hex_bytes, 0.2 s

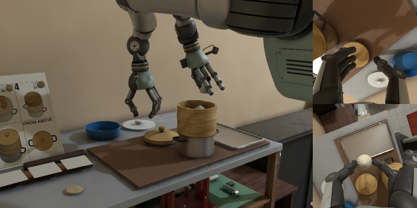R 181 230 1183, 34 94 8, 33 -4 -94, 34, tips 0 -27 145, 23 93 137, 0 25 147, -23 93 136. L -41 303 1092, 9 100 -3, -96 9 27, 43, tips 0 31 145, 23 -30 146, 0 -30 146, -23 -30 147. Base. Camera 432, 0 24 97, 100 -1 0

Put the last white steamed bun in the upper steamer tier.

7519C173E6BB7C5B80D89800800800800800800800800800800800800800800800800800800A89800800800800800800800800800800800800800800800
